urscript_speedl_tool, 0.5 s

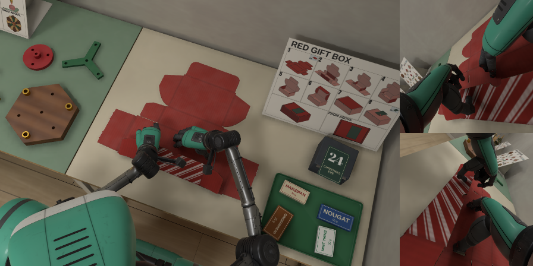R 0 1212 458, -1 100 5, -92 -3 40, 96, tips 15 -13 122, 21 106 124, 4 107 125, -13 107 122, -28 104 102. L -129 1189 474, -10 98 17, -5 16 -99, 27, tips 16 -17 107, 17 -75 108, 6 -43 74, -10 -40 66, -22 -39 60. Base. Camera 1226, 2 92 40, 100 -2 0

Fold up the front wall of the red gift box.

speedl(in_tool([0.000, 0.000, 0.000, 0.00, 0.00, 0.00]), a=5) # right
rq_move(16) # right
set_thumb([0.000, 0.000, 0.000]) # right
set_index([0.000, 0.000, 0.000]) # right
set_middle([-0.002, 0.001, 0.000]) # right
set_ring([0.000, 0.000, 0.000]) # right
set_little([0.000, 0.000, 0.000]) # right
speedl(in_tool([0.001, 0.012, -0.018, 0.02, 0.01, 0.01]), a=5) # left
rq_move(195) # left
set_thumb([0.004, -0.001, 0.000]) # left
set_index([0.000, 0.000, 0.000]) # left
set_middle([0.000, 0.000, 0.000]) # left
set_ring([0.000, 0.000, 0.000]) # left
set_little([0.000, 0.000, 0.000]) # left
set_base([0.000, 0.000, 0.000])
